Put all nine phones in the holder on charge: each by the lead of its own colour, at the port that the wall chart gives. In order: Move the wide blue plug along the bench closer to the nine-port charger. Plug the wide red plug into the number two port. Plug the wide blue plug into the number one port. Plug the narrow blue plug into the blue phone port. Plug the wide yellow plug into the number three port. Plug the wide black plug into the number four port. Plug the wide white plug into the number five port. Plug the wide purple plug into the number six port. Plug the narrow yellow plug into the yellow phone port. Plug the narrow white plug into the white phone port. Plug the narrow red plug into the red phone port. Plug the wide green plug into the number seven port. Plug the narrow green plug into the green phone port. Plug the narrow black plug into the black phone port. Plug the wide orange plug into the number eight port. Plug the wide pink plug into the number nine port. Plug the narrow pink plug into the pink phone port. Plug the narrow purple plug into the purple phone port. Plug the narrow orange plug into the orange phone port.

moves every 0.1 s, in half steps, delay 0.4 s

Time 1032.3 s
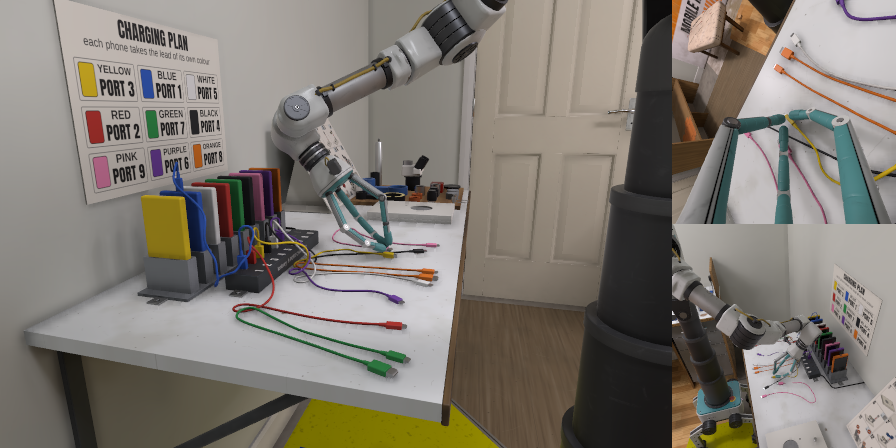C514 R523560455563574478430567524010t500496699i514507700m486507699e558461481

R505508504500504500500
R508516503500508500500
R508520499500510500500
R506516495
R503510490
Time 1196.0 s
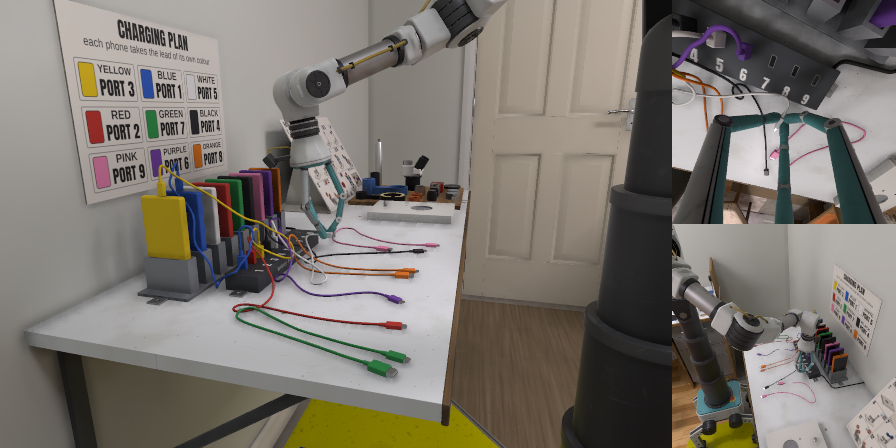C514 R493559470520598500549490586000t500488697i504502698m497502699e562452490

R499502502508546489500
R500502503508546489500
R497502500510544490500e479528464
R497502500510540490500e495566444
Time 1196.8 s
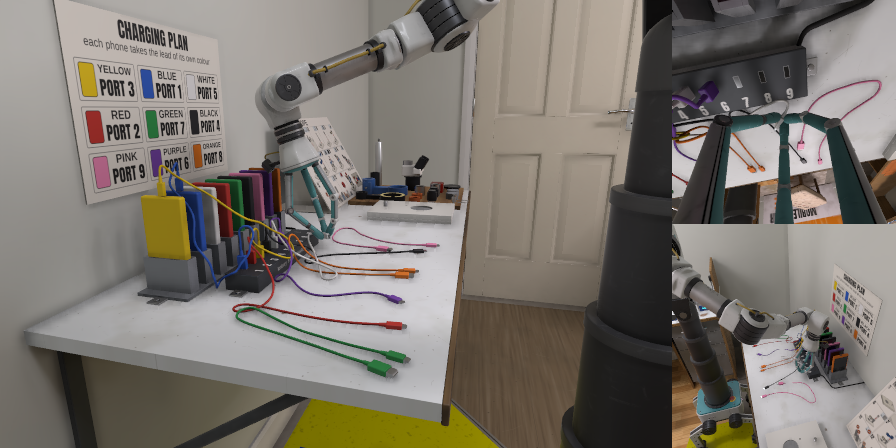C514 R492559470532595496583474549000t500488697i504502698m497502699e555458481

R503506502508544486500e457552378
R505508504508546486500e441530378
R503506500509546484500e428506386
R503504500511546486500e421486399
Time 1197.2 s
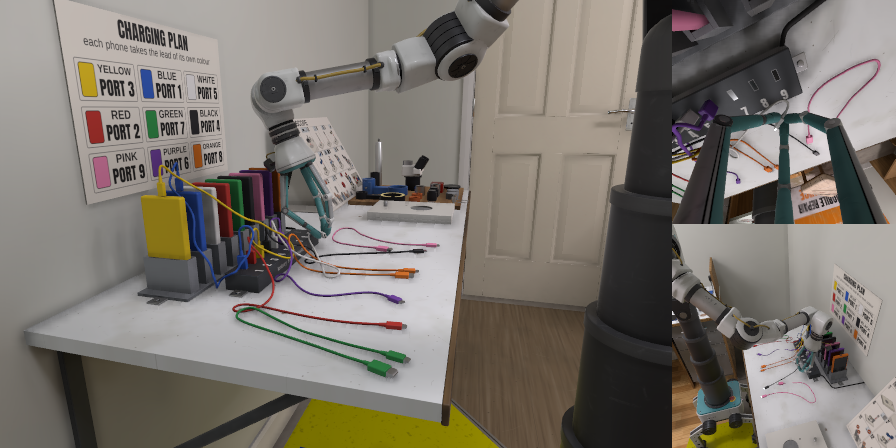C514 R492559470535593492591468527000t500489697i504502698m497502699e557474466

R502502501510542487500e416468412
R504504505510542487500e411448429
R500502503506534489500e416438449
R500500497506524492500e434444468
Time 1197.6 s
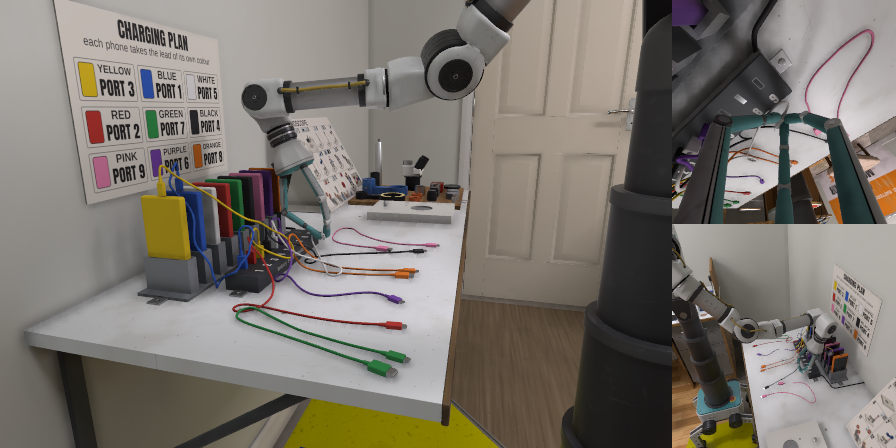C514 R492559470539591486592461503000t500489697i504502698m497502699e548478447

R498498496505514496500e450456483
R499496502504510498500e460458493
R500498503504510498500e463458500
R500498503504510498500e463458502
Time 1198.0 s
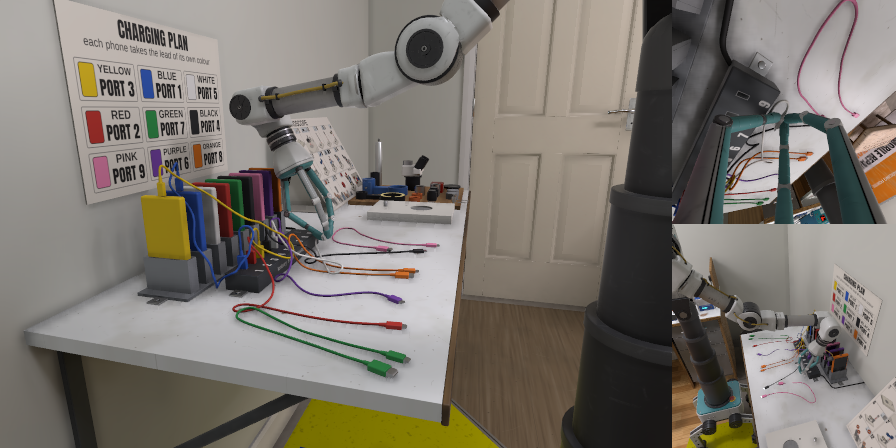C514 R493560470542588480586454479000t500489697i504502699m497502699e536472437

R504500505505512496500e464452508
R507498508505512496500e462446514
R503498500502508497500e463442520
R499500492501504498500e468446519
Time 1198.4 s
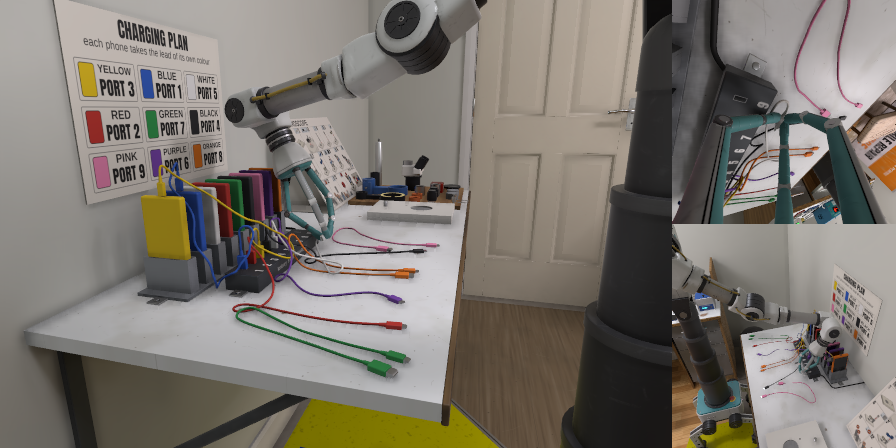C514 R492560470542588478583453471000t500489697i504502699m497502699e531466435

R497500490e480462517
hold
hold
hold
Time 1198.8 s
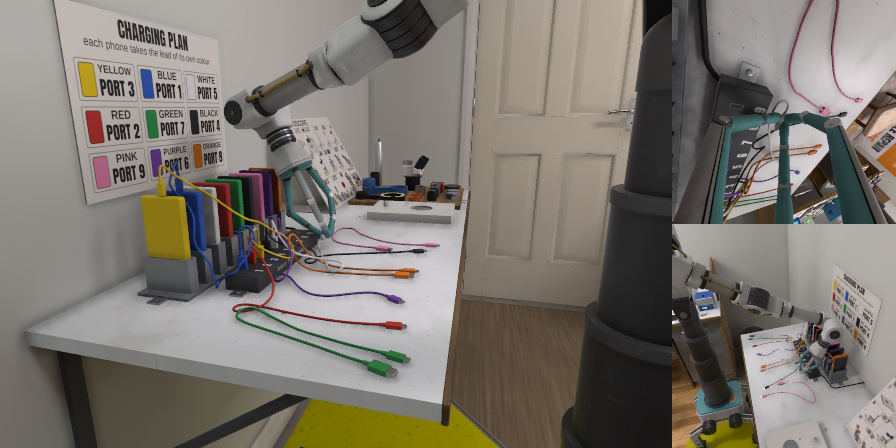C514 R493560471543587477580452465000t500489697i504502699m497502699e525458435

hold
hold
hold
R508498499
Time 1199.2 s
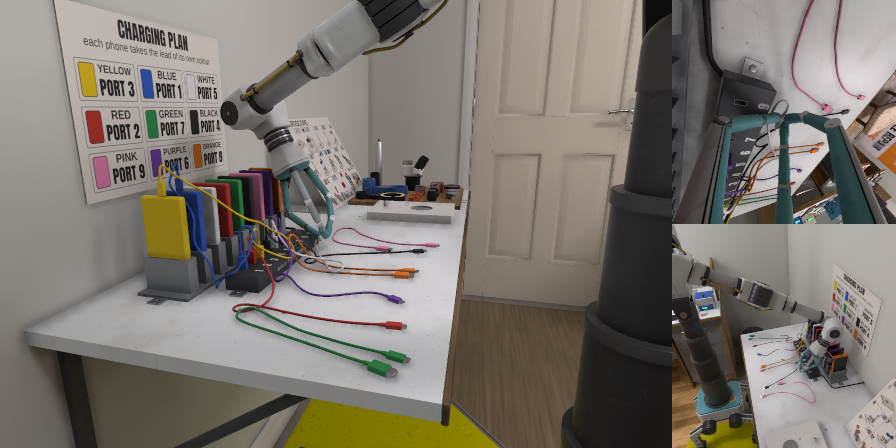C514 R492560470543587477580452465000t500489697i504502699m497502699e524456435

R510498497
hold
hold
hold
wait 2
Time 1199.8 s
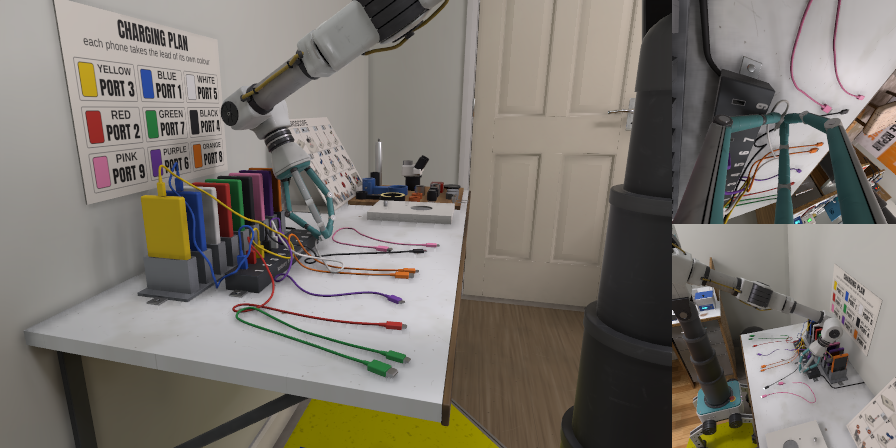C514 R492560470543587477580452465000t500489697i504502699m497502699e524457434

hold
Re505504516
hold
R506500502499500502500e510512510
R508498499500494510500e509524464
R512496497506486519500
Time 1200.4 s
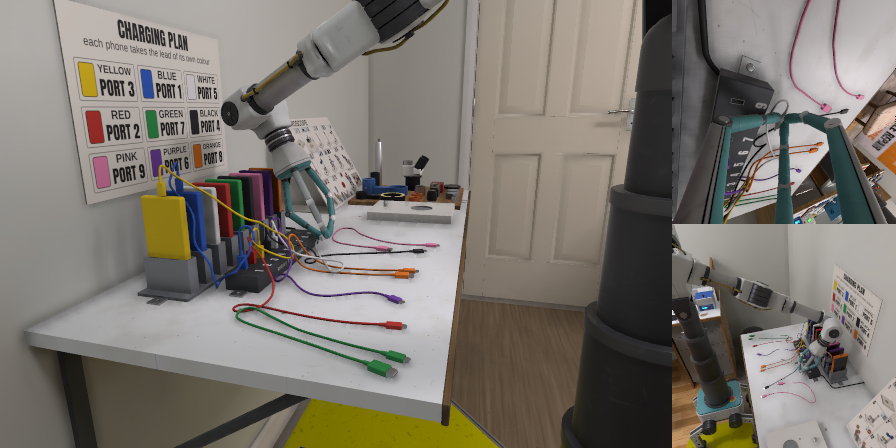C514 R492560470543588477580452465000t500489697i504502699m497502699e524457434

R517492490507480528500
R520490490509476532500
R523490492509474532500
R525492496512474531500e546546412
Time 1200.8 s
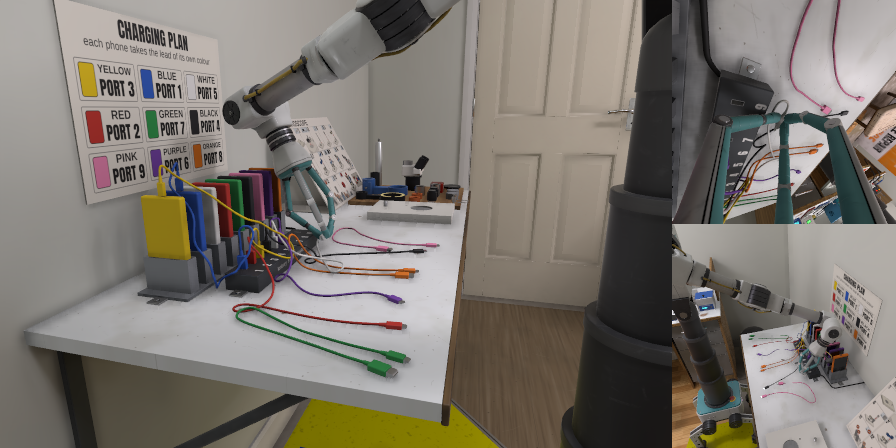C514 R493560470539590479583456467000t500489697i504502699m497502699e526462427

R524492498512476531500e569566431
R522492497510476530500e588580449
R519492494509474532500e592576461
R518494493509472532500e591568468
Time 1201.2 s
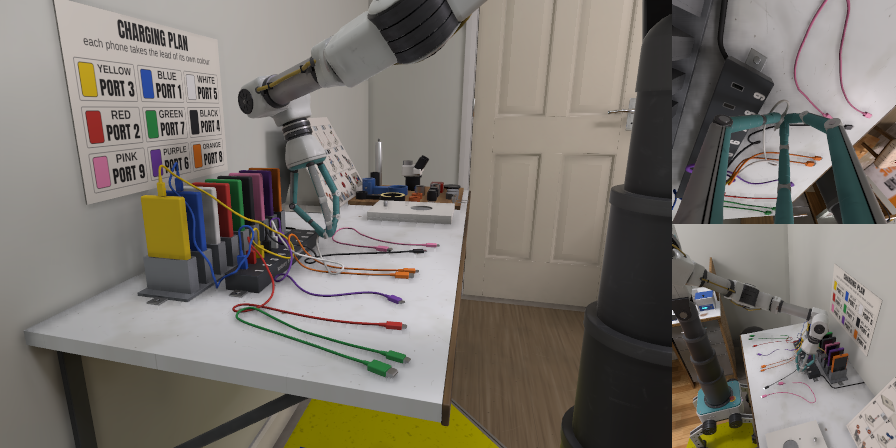C514 R495558469524597489594474478000t500489697i504502699m497502699e531468407

R514496495505452526500e592566497
R508498499501424516500e596570542
R504500501498398506500e585562566
R504504501497386500500
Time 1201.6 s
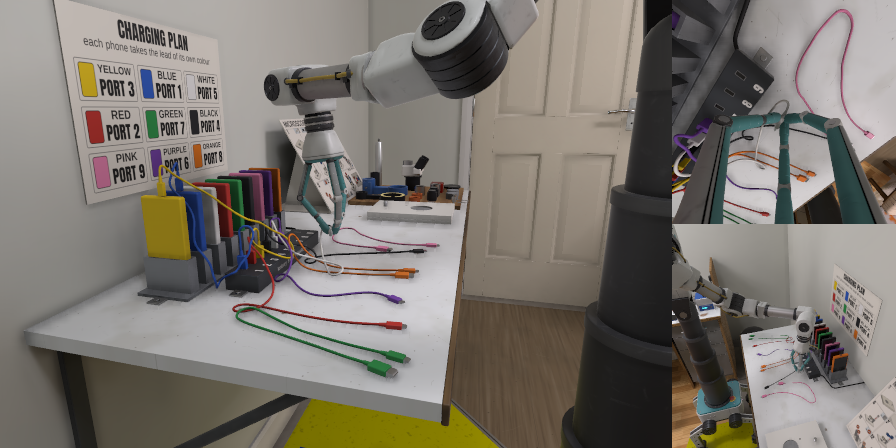C514 R497557469504600499600496494000t500489697i504502699m497502699e546482398

R503504500497384500500e548530559
R503502500497384500500
R503502500499384502500
R503502502499384502500
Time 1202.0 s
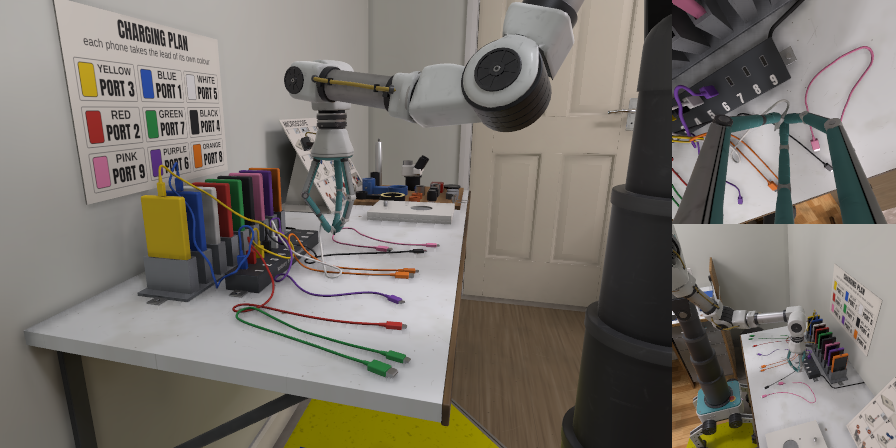C514 R497556469500600500590499543000t500489697i504502699m497502699e562492405

R503502502500384500500
R502500501498384499500e536512569
R502502501498384499500
R503502502497384500500
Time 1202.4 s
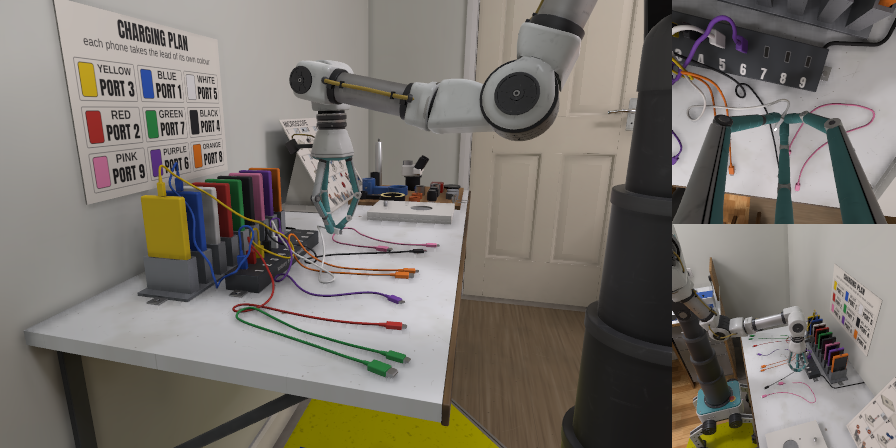C514 R497556468500600500534500594000t500489697i504502699m497502699e570496414

R503502502497384500500
R503502500497382500500
R503502500499382502500
R502502501499384502500
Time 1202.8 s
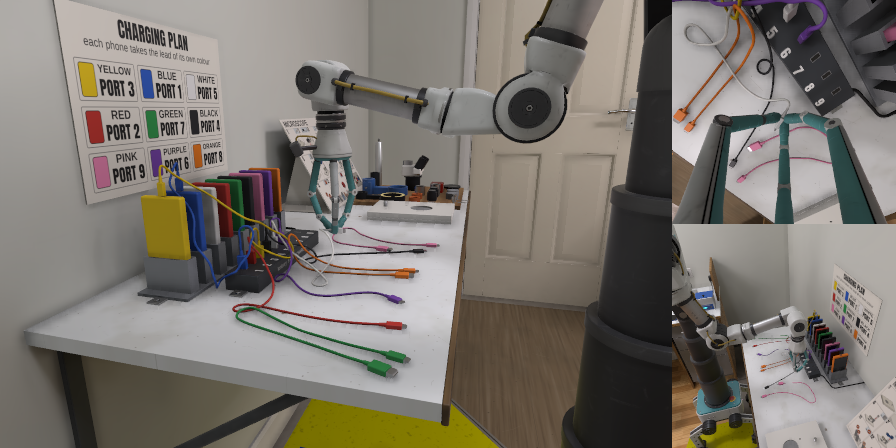C514 R497556469501600501474499596000t500489697i504502699m497502699e577498426

R503500502499384502500
R503500502498384499500
R503502502498384499500
R502502501497384500500
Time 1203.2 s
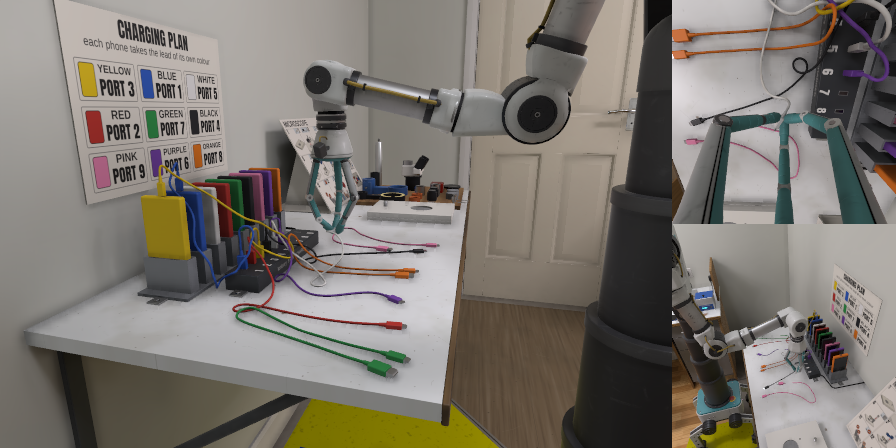C514 R497556468500600501418500557000t500489697i504502699m497502699e583498438

R502500501497384500500
R502500501497384500500
R502502501499412502500
R504502501499450502500
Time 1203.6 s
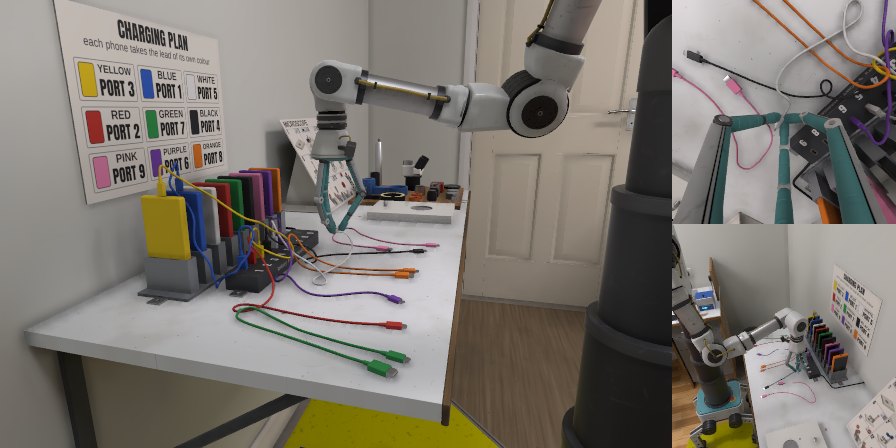C514 R497556469500600501400500491000t500489697i504502699m497502699e587495451

hold
hold
hold
R502502501500500500500
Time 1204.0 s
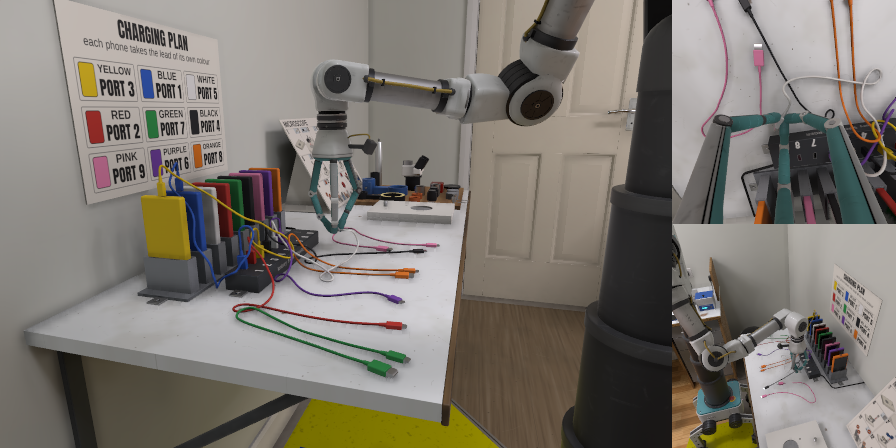C514 R497556469500600501420500440000t500489697i504502699m497502699e590490461

hold
R500502503497496500500
R498502506488486499500
R496504509480476497500
R493506510472468497500
R493506510471466496500
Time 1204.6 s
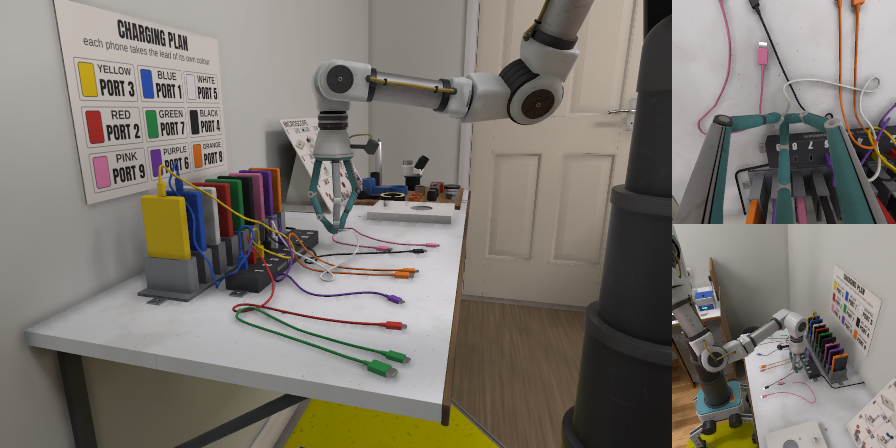C514 R497556468500600500421500438000t500489697i504502699m497502699e590490462

R493506510471466496500
R493506510471466496500
R493506510470466497500
R494506508470466497500
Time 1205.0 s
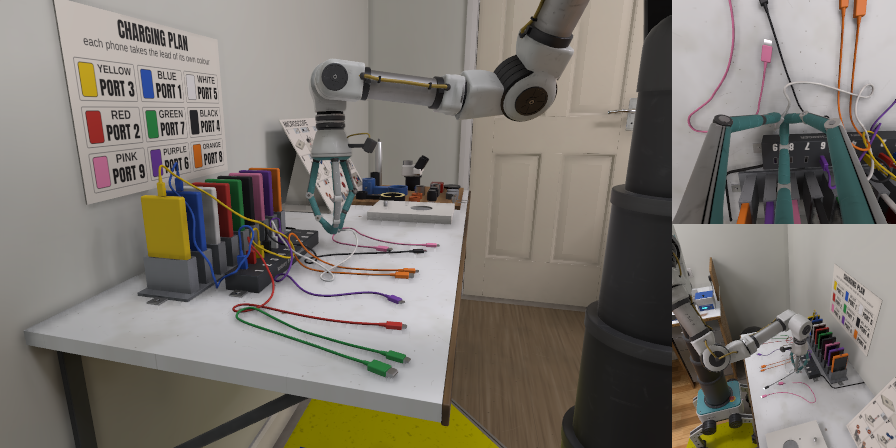C514 R497557469502599489431493428000t500489697i504502699m497502699e586487466

R493506510470466497500
R491508508471466498500
R490508507471468498500
R488510506472468497500
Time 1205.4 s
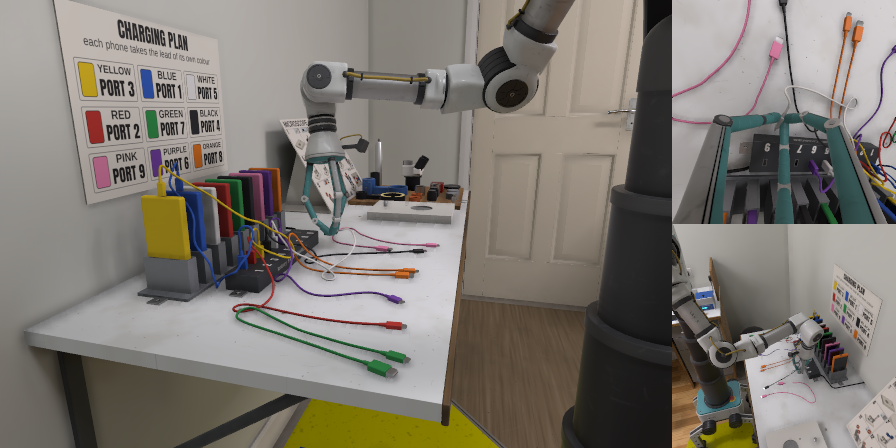C514 R495558469510595471448479417000t500489697i504502699m497502699e579483469

R487508508475472496500
R487508508481476498500
R488508506
R494506505
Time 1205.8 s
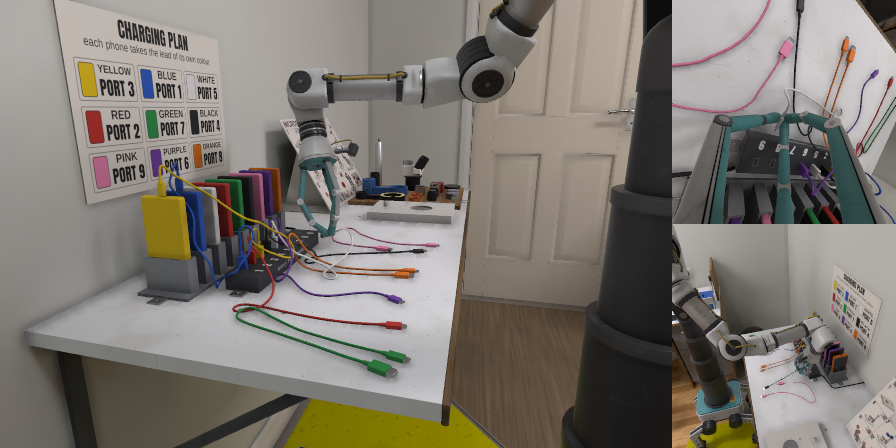C514 R494559470518588457465465413000t500489697i504502699m497502699e567477470

R498504503500498500500
hold
hold
hold
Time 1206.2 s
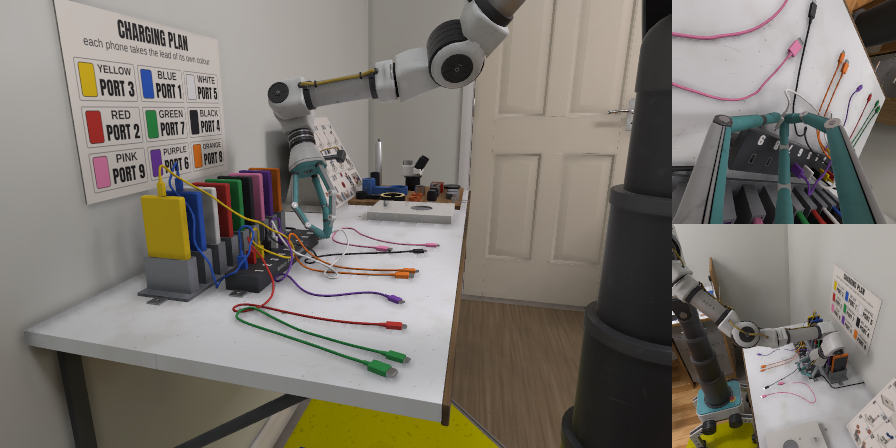C514 R492560470524584452474458413000t500489697i504502699m497502699e555471468

hold
hold
R503502500
R501502498
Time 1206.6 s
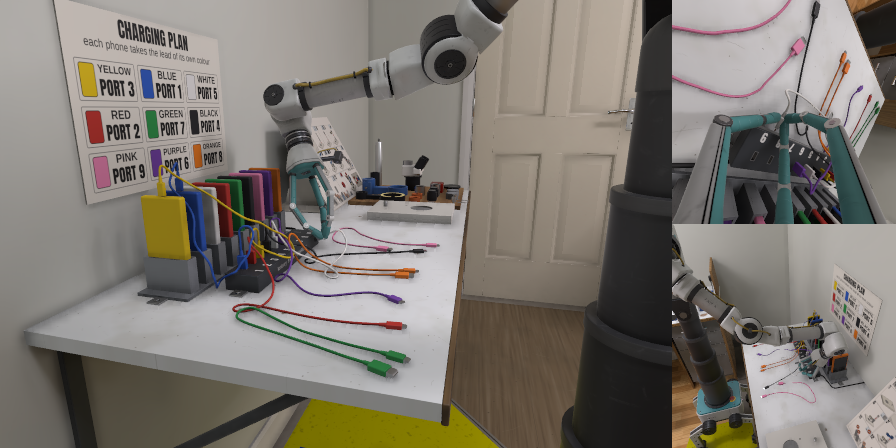C514 R491560471524584452474458413000t500489697i504502699m497502699e554470468

hold
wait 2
R503500500
R500498500
R499498502
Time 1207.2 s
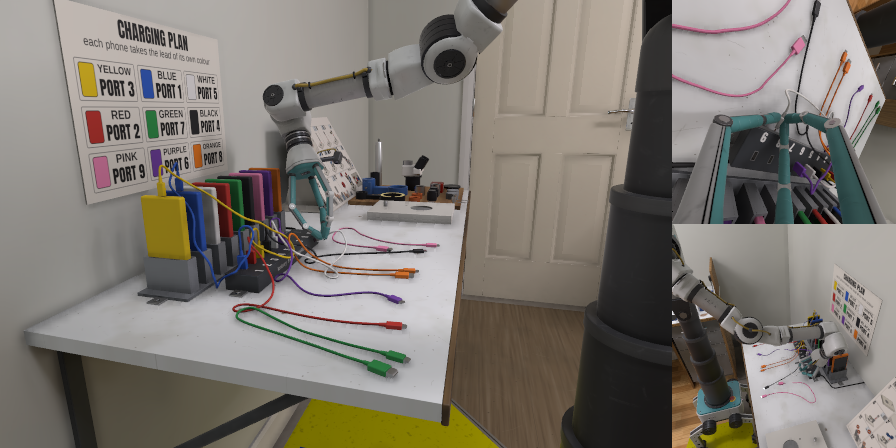C514 R491560470524584452474458413000t500489697i504502699m497502699e554470468

R498496503
hold
R499496502
R499496502
R498494503
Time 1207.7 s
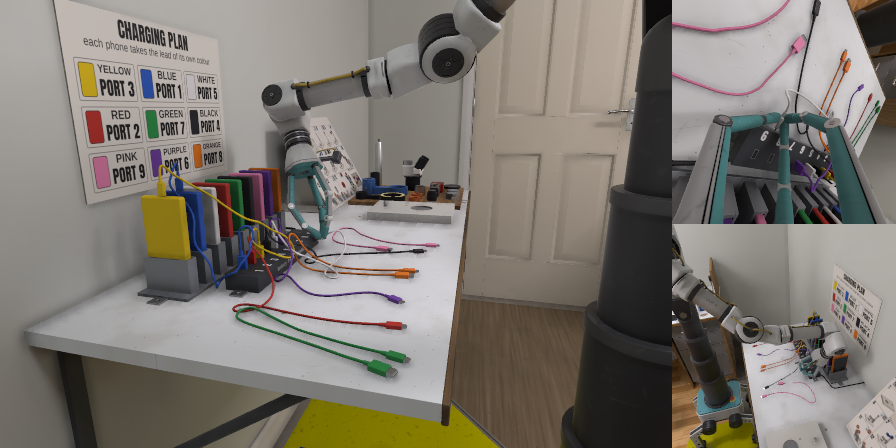C514 R490560471524584452474458413000t500489697i504502699m497502699e553470467

R498494503
R498494503
R498494503
R496494505
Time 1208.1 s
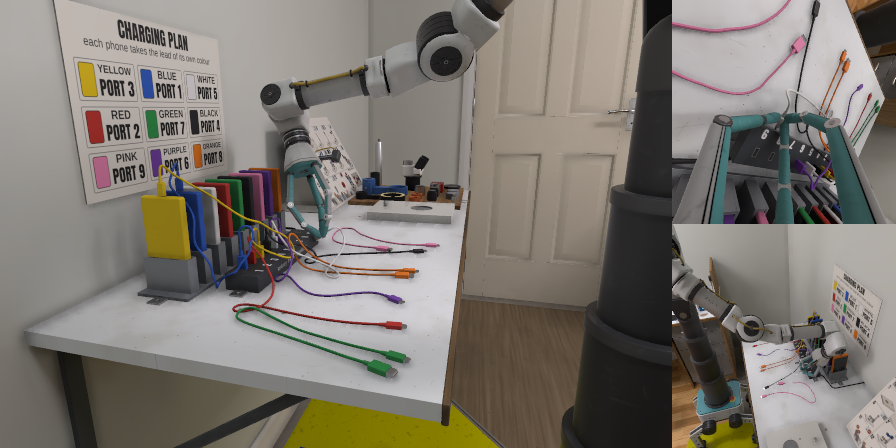C514 R490559471525584452474458413000t500489697i504502699m497502699e552469467

hold
hold
hold
R502498501
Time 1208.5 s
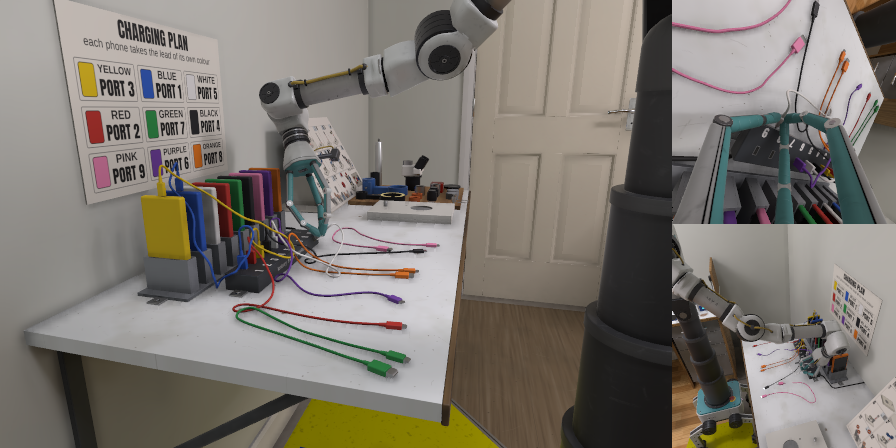C514 R489558472525584452474458413000t500489697i504502698m498502699e551468467

hold
hold
R500496503500502503500
R499494504501502506500
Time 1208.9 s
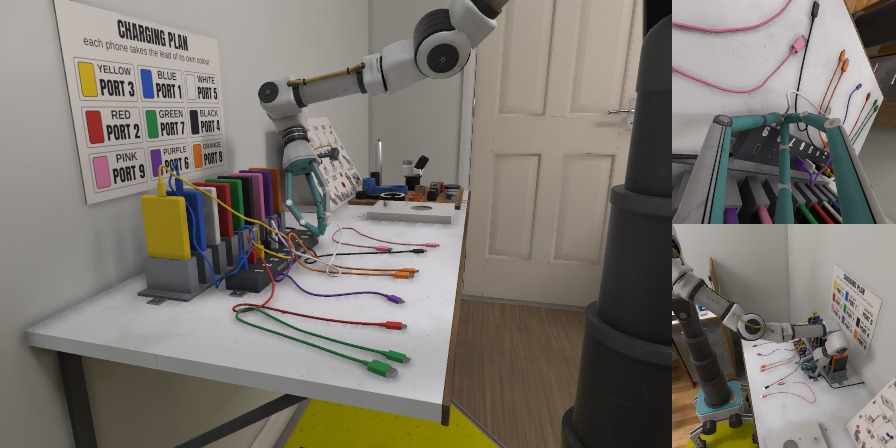C514 R489558472525584452474458413000t500489697i504502698m498502699e551468467

R496494505501504508500
R496496505503504510500
R496498505503506512500
R496498505505508516500
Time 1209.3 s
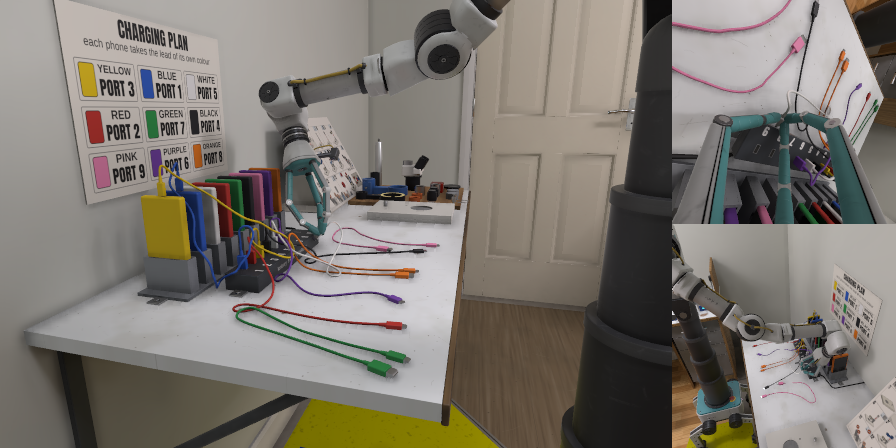C514 R489558472523584452474458413000t500489697i504502698m498502699e552469468

R499498504506508519500
R502498504504510521500i461478475
R502498504504510521500
R502498504504510521500
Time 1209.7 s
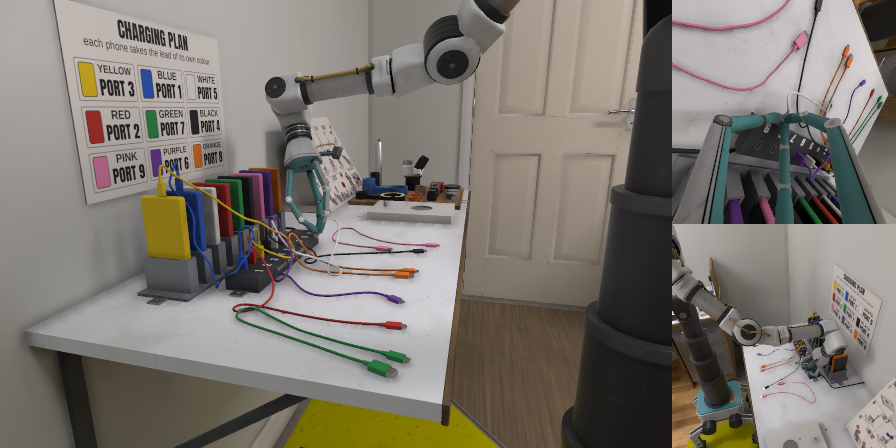C514 R488557473516587453474458413000t500489697i504502699m498502699e558472470

R500498503504508515500
R499498504503504510500
hold
hold
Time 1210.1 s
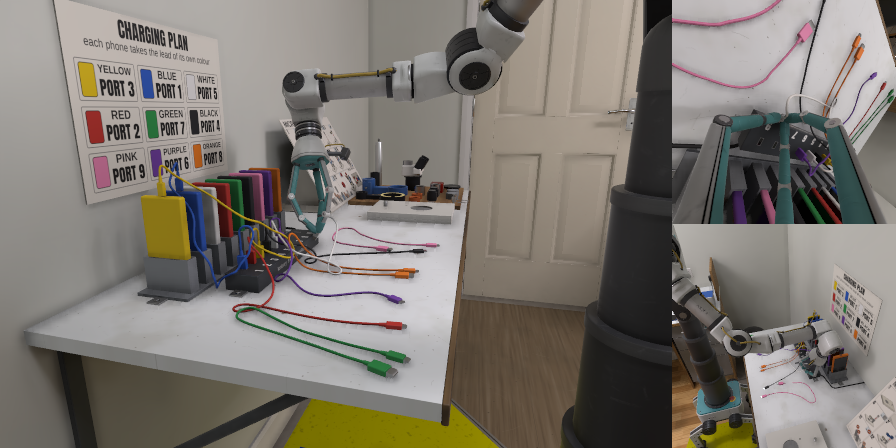C514 R488557473505589455474458413000t500489697i504502699m498502699e569477472

hold
R502500501505506514500
R506500502508512526500
R513500500509516534500
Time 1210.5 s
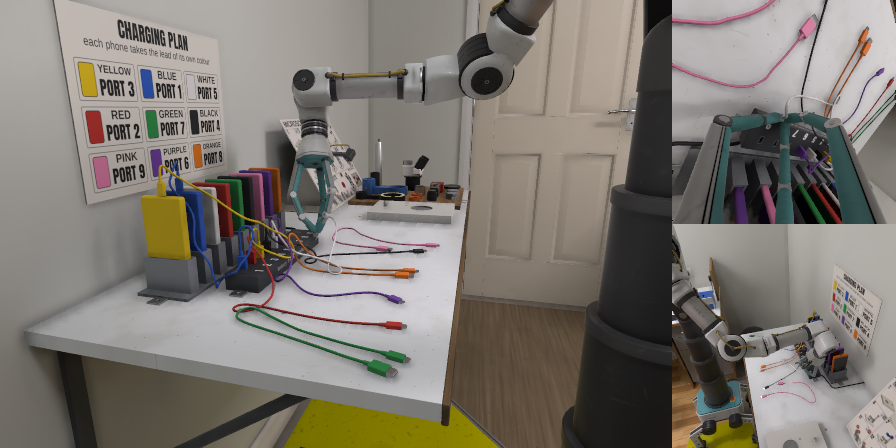C514 R488557473502590456474458413000t500489697i504502699m498502699e573478472

R513498500510518537500
R510498500510518537500
R508500499508516533500
R506500499506510522500
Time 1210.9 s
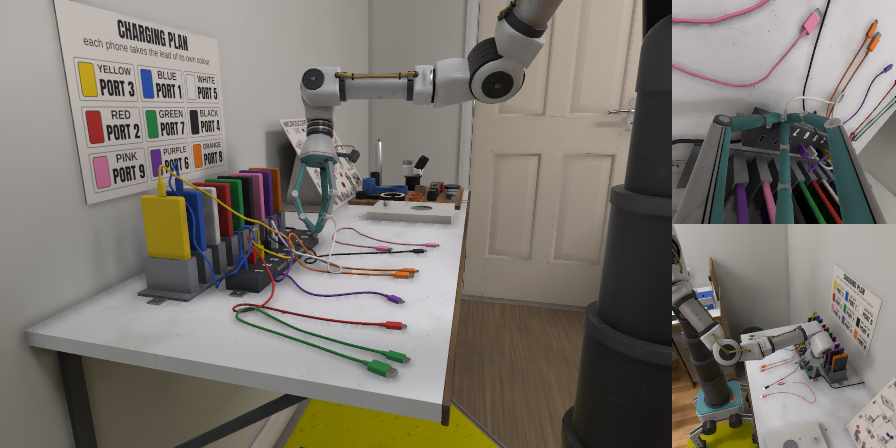C514 R488557473487591460474458413000t500489697i504502699m498502699e583481473

R502500501503506512500
R498498503
hold
hold
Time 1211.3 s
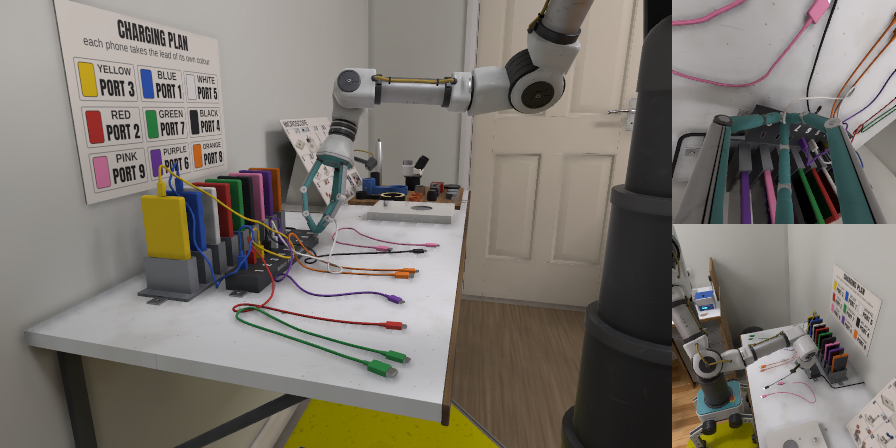C514 R488557473470589466474458413000t500489697i504502699m498502699e598486471

R504496501
R508492499502500501500
R508480496509498494500
R504470495515498486500
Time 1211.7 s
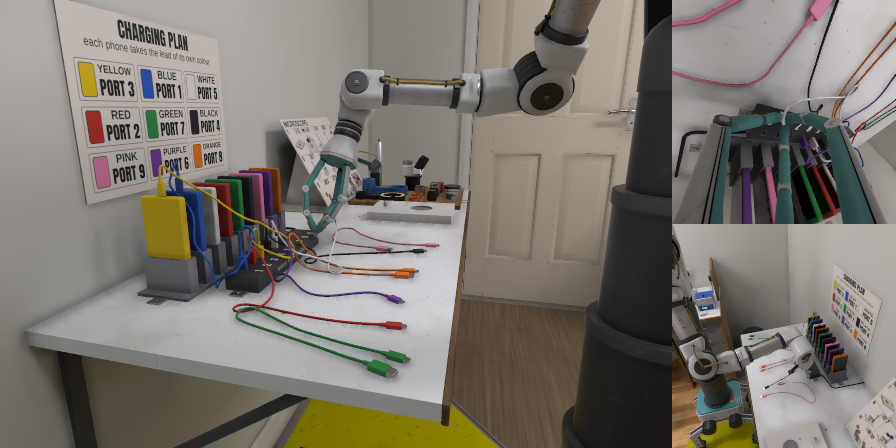C514 R488557473468589467473458413000t500489697i504502699m498502699e600486470

R495462494524496478500
R488462493530496473500
R476466495532496471500
R462474497532496471500
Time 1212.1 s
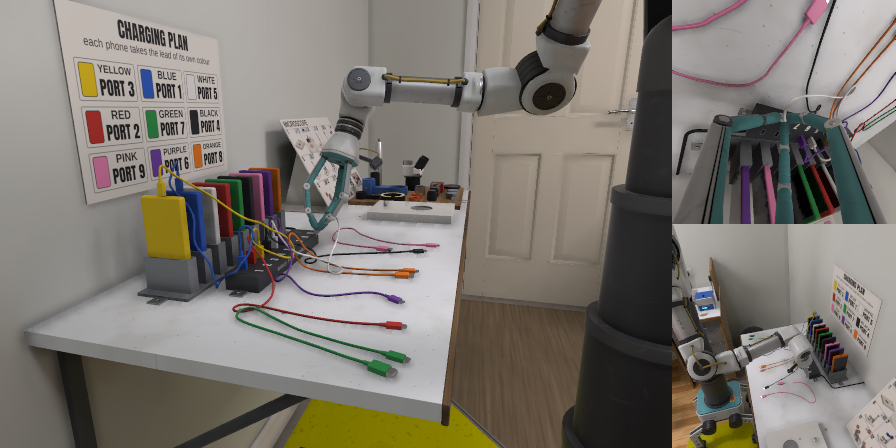C514 R489553473472592472472464411000t500489697i504502699m498502699e600485471

R447484500532496471500
R442492504530496473500
R456494502522498481500
R479496502
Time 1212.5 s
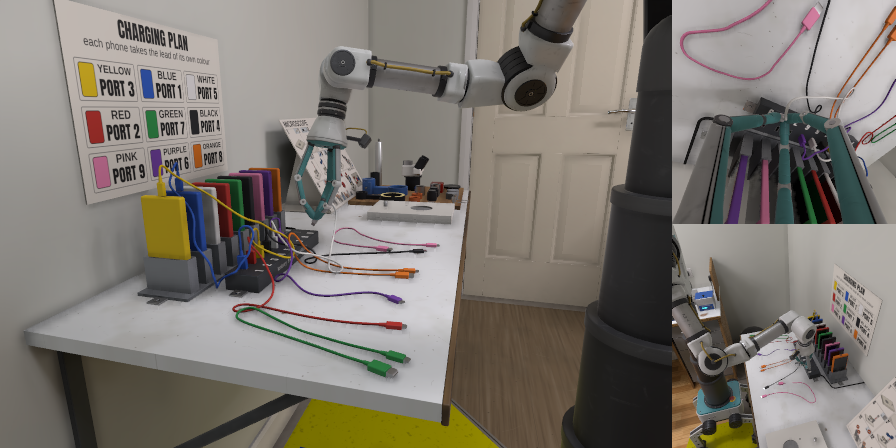C514 R485548473489599489470486406000t500489697i504502699m498502699e588483472

hold
hold
R503502502
hold
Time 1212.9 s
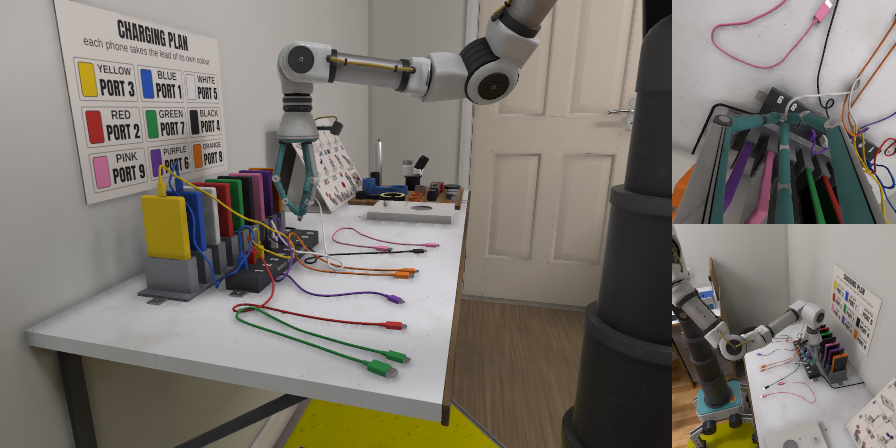C514 R478547474500600500471500404000t500489697i504502699m498502699e572480469

hold
hold
R503502502
hold
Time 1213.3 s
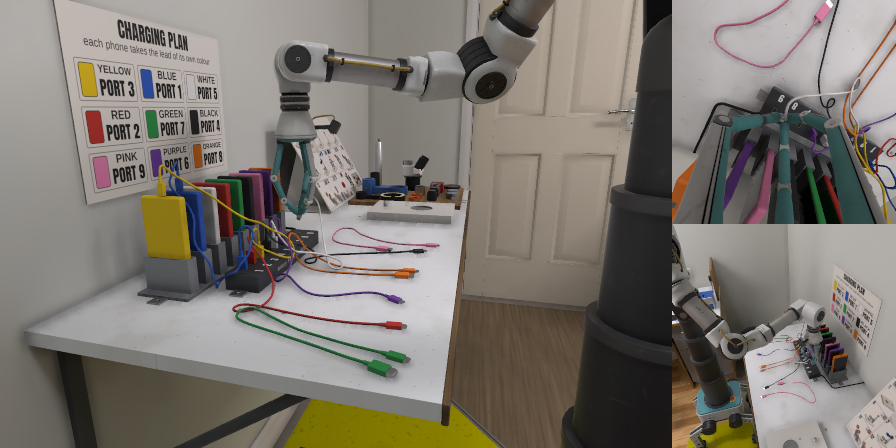C514 R479548474500600500471500404000t500489697i504502699m498502699e572480469

hold
R502502501
R512506497501500506500
R534512488504500515500
R554520481508500523500
R565524476508500529500
R558526479508500529500
R541532486506500522500
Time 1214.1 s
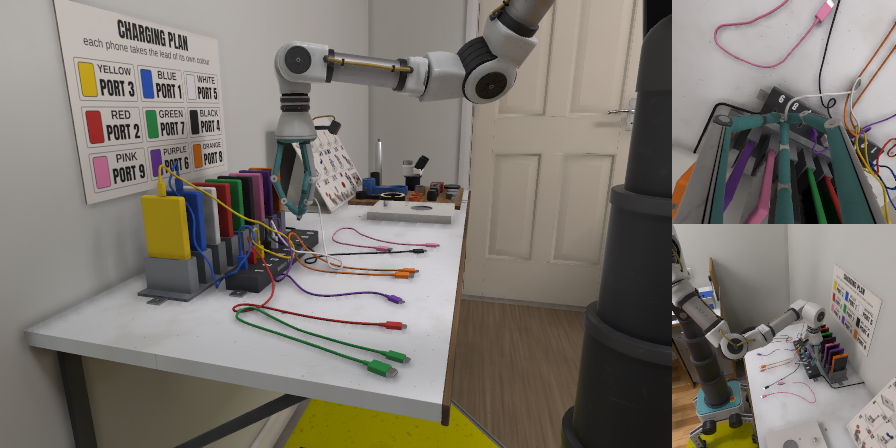C514 R479548474498600500471500404000t500489697i504502699m498502699e575481470

R523536492504500515500e548516486
R510538497503500510500
R502532501
R496520502
